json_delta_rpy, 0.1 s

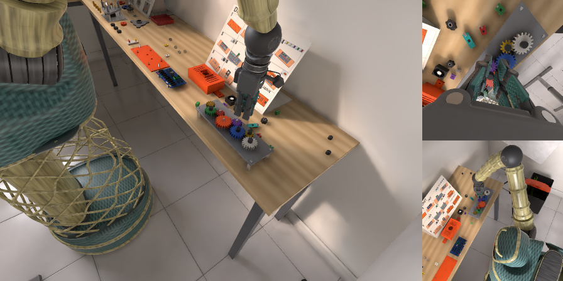R 539 -448 128, 0 0 -100, -92 -39 0, 15. Base. Camera 128 -789 568, 42 50 -75, 81 -58 7

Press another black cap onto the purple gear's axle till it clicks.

{"arm": {"grip": 0.00}}
